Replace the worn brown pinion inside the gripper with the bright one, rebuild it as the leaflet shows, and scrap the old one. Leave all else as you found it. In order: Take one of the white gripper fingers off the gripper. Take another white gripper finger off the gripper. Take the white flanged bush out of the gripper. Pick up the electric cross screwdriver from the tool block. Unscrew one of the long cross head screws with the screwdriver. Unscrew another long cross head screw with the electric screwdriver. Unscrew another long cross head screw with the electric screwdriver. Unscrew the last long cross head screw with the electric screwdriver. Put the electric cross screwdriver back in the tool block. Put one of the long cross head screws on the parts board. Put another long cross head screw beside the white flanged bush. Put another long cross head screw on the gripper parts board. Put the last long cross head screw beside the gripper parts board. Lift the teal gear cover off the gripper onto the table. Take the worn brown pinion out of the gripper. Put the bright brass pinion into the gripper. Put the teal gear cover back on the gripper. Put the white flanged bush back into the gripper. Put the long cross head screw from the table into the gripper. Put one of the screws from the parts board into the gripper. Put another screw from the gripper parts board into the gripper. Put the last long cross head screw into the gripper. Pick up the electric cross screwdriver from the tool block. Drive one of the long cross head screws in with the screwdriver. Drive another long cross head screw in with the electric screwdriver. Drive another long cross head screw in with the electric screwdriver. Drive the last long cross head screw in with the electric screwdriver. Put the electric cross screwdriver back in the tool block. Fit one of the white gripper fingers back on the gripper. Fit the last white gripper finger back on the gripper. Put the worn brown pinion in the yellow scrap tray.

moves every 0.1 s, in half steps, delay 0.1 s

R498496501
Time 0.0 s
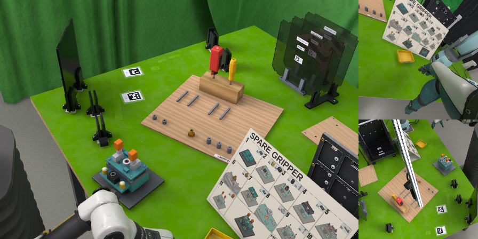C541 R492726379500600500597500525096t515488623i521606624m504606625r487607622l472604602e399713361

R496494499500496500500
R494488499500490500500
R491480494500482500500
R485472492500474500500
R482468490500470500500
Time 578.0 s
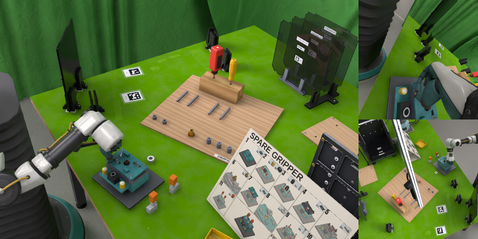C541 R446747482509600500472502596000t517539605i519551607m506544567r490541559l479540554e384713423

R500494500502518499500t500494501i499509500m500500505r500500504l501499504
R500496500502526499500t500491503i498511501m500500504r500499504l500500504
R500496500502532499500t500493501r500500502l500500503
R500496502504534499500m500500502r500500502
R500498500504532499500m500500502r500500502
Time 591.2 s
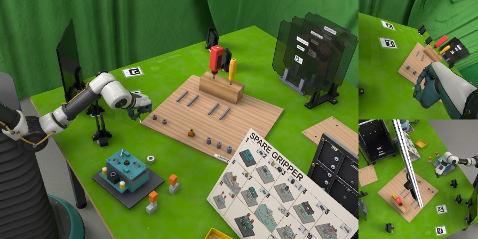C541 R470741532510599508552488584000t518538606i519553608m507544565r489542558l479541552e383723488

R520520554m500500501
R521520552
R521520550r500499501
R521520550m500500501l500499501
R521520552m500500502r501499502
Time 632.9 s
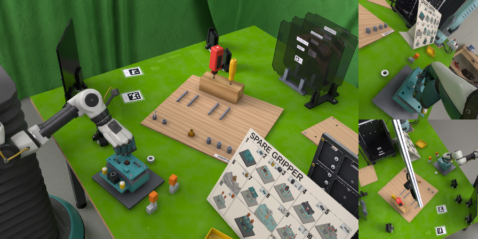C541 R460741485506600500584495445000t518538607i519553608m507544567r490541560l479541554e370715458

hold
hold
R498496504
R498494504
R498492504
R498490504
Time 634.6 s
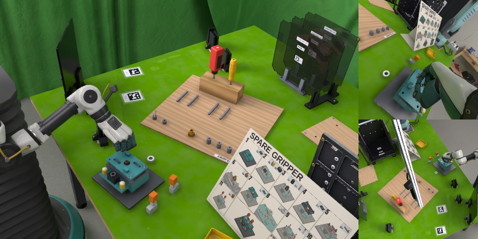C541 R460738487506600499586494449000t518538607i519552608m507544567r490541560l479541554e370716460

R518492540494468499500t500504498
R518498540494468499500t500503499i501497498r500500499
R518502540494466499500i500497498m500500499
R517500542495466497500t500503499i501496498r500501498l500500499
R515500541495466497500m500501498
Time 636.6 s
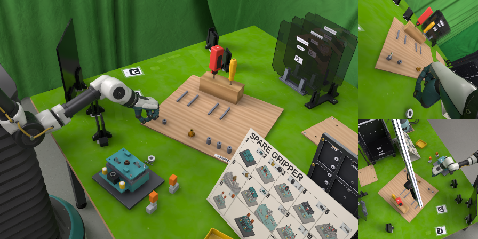C541 R480744528518598489582491557000t518539606i520550607m507545563r489543556l478542551e383713482

R523518549495472497500
R522520551495470497500
R521520553496470498500
R520518550496472498500
R521516548494472499500
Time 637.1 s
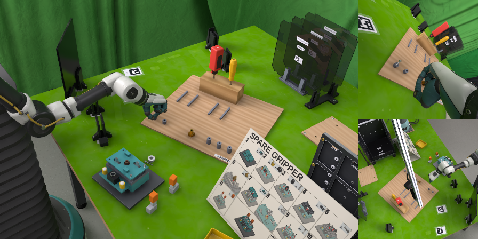C541 R486749541523597489564493576000t518539606i520550607m507545563r489543556l478542551e391708491

R522516546494472499500
R518522545496476498500
R514528540496480498500
R508526529498486499500
R505518518499492497500
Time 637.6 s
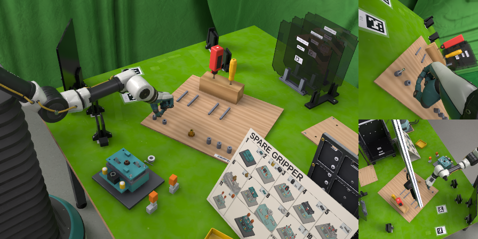C541 R492756553525596490546497589000t518539606i520550607m507545563r489543556l478542551e400700500

R500508509501496498500
hold
R497496501500500500500
hold
hold
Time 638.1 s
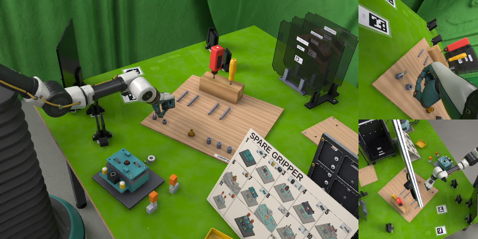C541 R493759555526596491542497591000t518539606i520550607m507545563r489543556l478542551e402697502

R495474493t500503498i500498498m500500501r500500501l500500501
R492450485t500499500i499503500m500499505r500499502l501498502
R489434472502498501500t500494501i499510500m499501507r500499505l500499504
R486436460503496504500t500491503i499511501m499499510r500498505l501499505
R486448437505494509500t500493501l500499504
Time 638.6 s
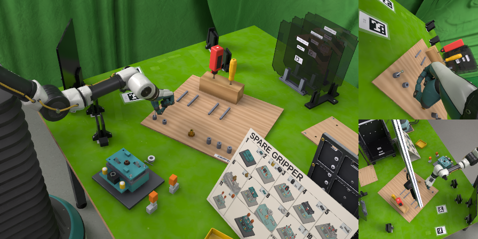C541 R492751553526596491542497591000t518538606i519554607m507544567r490542558l478540553e400700499

R487464422506492514500m500499504r500500502l500500502
R487472413507490517500i499501500r500500502l500500502
R489474414507488517500
R487472413507488517500r500500502
R484470414507488517500r500500502l501500501
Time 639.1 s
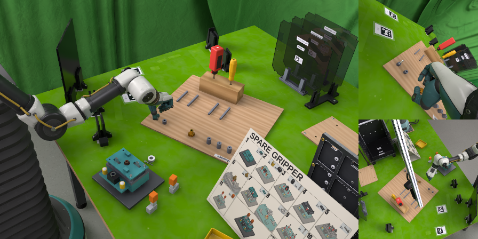C541 R489742534516599498535496593007t518531607i518562608m506543574r490541563l478540558e403704479

R485468412510488516500
R490472412510488516500
R490482411507492512500r500499501l500499501
R488496412503496508500
R483506412
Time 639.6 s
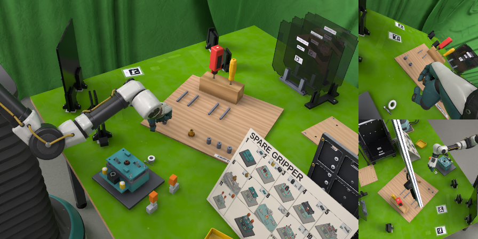C541 R486736512504600506527494596007t518531607i518562608m506543574r490541565l479539559e408698452

R480512410
R479516412502500501500
R481518412
R482518415
R482518418
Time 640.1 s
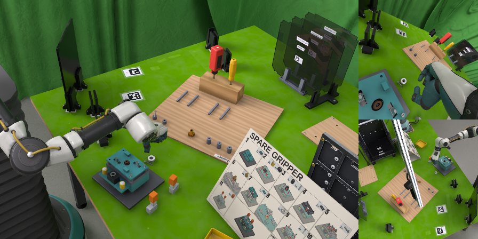C541 R481740489502600507526493596007t518531607i518562608m506543574r490540566l479539560e405687427

R486522437
R491526464
R494518486
R497506496
hold
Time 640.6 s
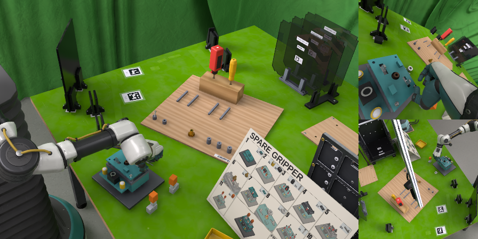C541 R479746476502600507526493596007t518531607i518562608m506543574r490540566l479539560e403678417

hold
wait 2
R497498501
R496500500
R496502498
R496502498
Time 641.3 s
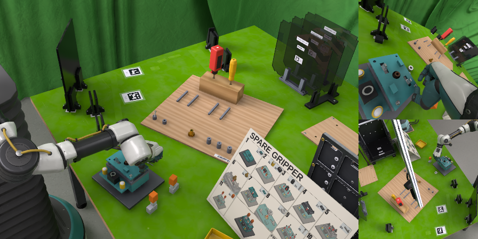C541 R478747475502600507526493596007t518531607i518562608m506543574r490540566l479539560e403678417

R498502499
R498502499
R497502501
R496502503
R496502503
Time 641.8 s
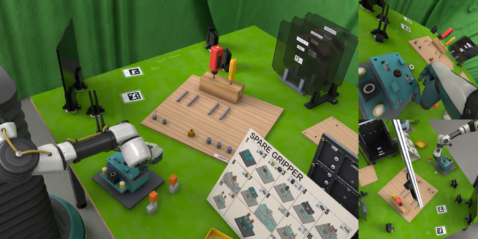C541 R478748475502600507526493596007t518531607i518562608m506543574r490540566l479539560e403679417

R499502502
R499502502
R499496502
hold
hold
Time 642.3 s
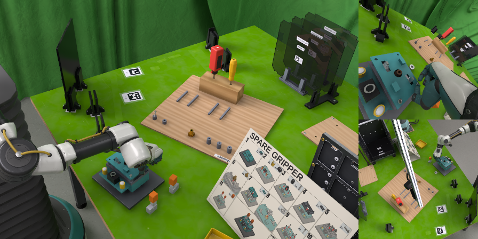C541 R478749475502600506526493596007t518531607i518562608m506543574r490540566l479539560e403680418

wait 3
Rt500503500i500497500
R497498501t500505500i501495500
R496498503i501495500
Rt500503500i501495500
Ri500495500
R499498502t500497499i500499499
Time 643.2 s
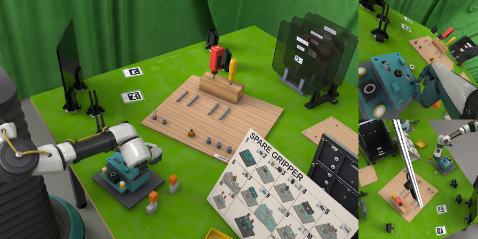C541 R478749475502600507526493596000t518535607i519557608m506543574r490540566l479539560e403680418

Rt500501498i500497497m500500499r500500499l500500499
Rt501505496i501494495m500500497r500500497l501500497
R499498502t501508496i502492495
Ri501493497m500500497r500500497l501501497
R499498502t501507497i501493497m500500497r500500497l501501497
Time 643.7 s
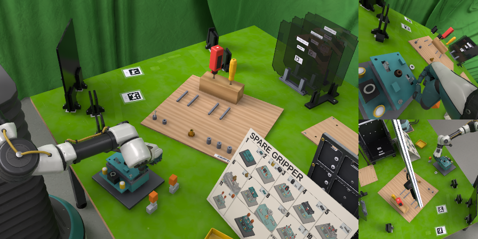C541 R478749475502600507526493596000t518536605i519554606m506543572r490540564l479539557e403680418

R497500501m500500497
Rt501508497i502492497m500500497r500500497l500500498
Rm500500497r500501497l500500498
R499498502
Rm500500497r500501498l500501498
